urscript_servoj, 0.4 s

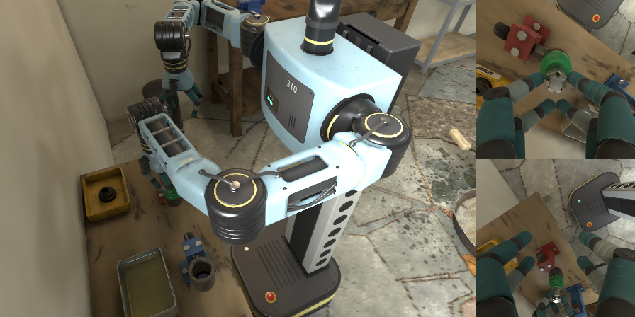R joints 88 78 -76 142 -81 97 95, 309 -238 226, 0 0 -100, -87 50 1, 56, tips 19 -36 131, 19 36 131, -19 37 131, -19 -36 131. L joints 87 8 -91 89 -93 88 -159, 426 -49 153, 0 0 -100, -50 86 0, 26, tips 20 21 131, 19 -21 131, -19 -8 127, -19 9 127. Torso joints 731. Base. Camera 457 494 778, -28 -63 -72, -91 41 0
servoj([1.5307, 1.3610, -1.3259, 2.4865, -1.4095, 1.6992, 1.6543]) # right
rq_move(128) # right
set_thumb([0.019, -0.036, 0.131]) # right
set_index([0.019, 0.036, 0.131]) # right
set_middle([-0.019, 0.037, 0.131]) # right
set_ring([-0.019, -0.036, 0.131]) # right
servoj([1.5180, 0.1404, -1.5911, 1.5449, -1.6271, 1.5424, -2.7800]) # left
rq_move(196) # left
set_thumb([0.020, 0.021, 0.131]) # left
set_index([0.019, -0.021, 0.131]) # left
set_middle([-0.019, -0.008, 0.127]) # left
set_ring([-0.019, 0.009, 0.127]) # left
set_torso([0.731])
set_base([0.000, 0.000, 0.0000])

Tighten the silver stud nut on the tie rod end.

servoj([1.5307, 1.3628, -1.3256, 2.4872, -1.4091, 1.6990, 1.6535]) # right
rq_move(127) # right
set_middle([-0.019, 0.036, 0.131]) # right
servoj([1.5175, 0.1402, -1.5919, 1.5437, -1.6276, 1.5420, -2.7829]) # left
rq_move(26) # left
set_thumb([0.018, 0.058, 0.131]) # left
set_index([0.019, -0.059, 0.131]) # left
set_middle([-0.019, -0.057, 0.131]) # left
set_ring([-0.019, 0.057, 0.131]) # left
